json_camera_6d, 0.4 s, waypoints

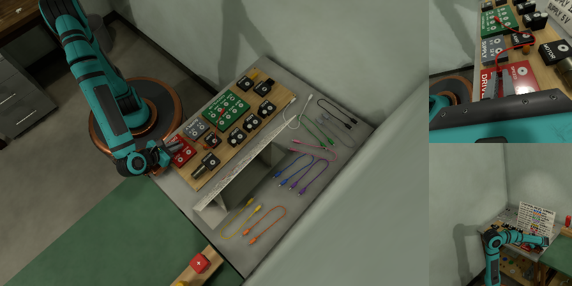R -150 8 1095, 63 -30 72, 70 62 -35, 11. Camera 1019, -7 -43 -90
{"arm": {"position": [-0.150, 0.008, 1.095], "rotation": [0.340, -0.721, -0.604, 0.699, 0.623, -0.351], "gripper": 0.011}}

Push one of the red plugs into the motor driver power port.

{"arm": {"position": [-0.150, 0.008, 1.093], "rotation": [0.339, -0.722, -0.603, 0.697, 0.623, -0.354], "gripper": 0.026}}
